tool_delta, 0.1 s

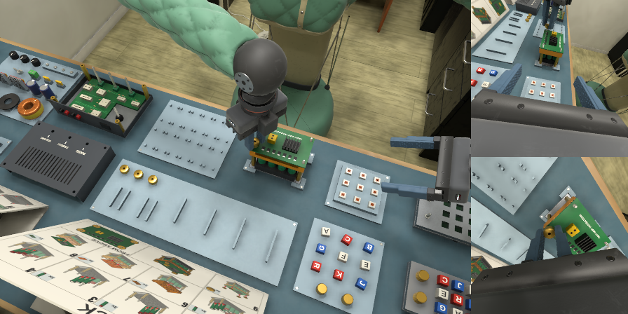R 33 594 398, 0 100 0, 81 0 58, 21. L 293 562 319, -85 41 34, 38 0 93, 96. Base. Camera 698, -1 86 52, 100 1 0

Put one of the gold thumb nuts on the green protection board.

R500500502500500500494 L500500500 B500500500
